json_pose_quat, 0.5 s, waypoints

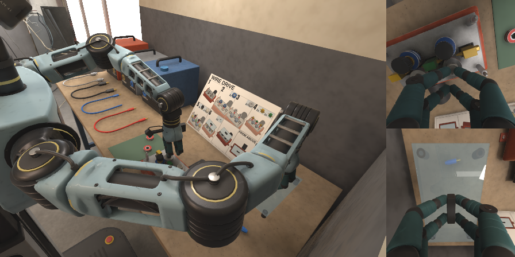R 537 -439 997, 0 0 -100, 1 100 0, 7, tips 19 -11 130, 19 12 131, -19 12 131, -19 -11 130. L 417 -110 938, 3 -1 -100, 35 94 0, 3, tips 18 12 129, 19 -7 129, -19 -7 131, -19 5 131. Base. Camera 87 -562 1456, 56 59 -58, 75 -65 6
{"right": {"position": [0.537, -0.439, 0.997], "rotation": [0.002, 0.006, 1.000, 0.002], "gripper": 0.007, "thumb": [0.019, -0.011, 0.130], "index": [0.019, 0.012, 0.131], "middle": [-0.019, 0.012, 0.131], "ring": [-0.019, -0.011, 0.130]}, "left": {"position": [0.417, -0.110, 0.938], "rotation": [0.017, 0.180, 0.983, -0.004], "gripper": 0.003, "thumb": [0.018, 0.012, 0.129], "index": [0.019, -0.007, 0.129], "middle": [-0.019, -0.007, 0.131], "ring": [-0.019, 0.005, 0.131]}, "base": [0.000, 0.000, 0.000]}

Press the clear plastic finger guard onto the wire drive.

{"right": {"position": [0.537, -0.439, 0.998], "gripper": 0.000, "thumb": [0.019, 0.015, 0.116], "index": [0.019, -0.028, 0.099], "middle": [-0.019, -0.023, 0.106], "ring": [-0.019, 0.021, 0.110]}, "left": {"position": [0.416, -0.110, 0.932], "rotation": [0.020, 0.180, 0.983, -0.002], "gripper": 0.000, "thumb": [0.018, 0.008, 0.128], "index": [0.019, 0.002, 0.124], "middle": [-0.019, 0.005, 0.124], "ring": [-0.019, -0.009, 0.124]}}
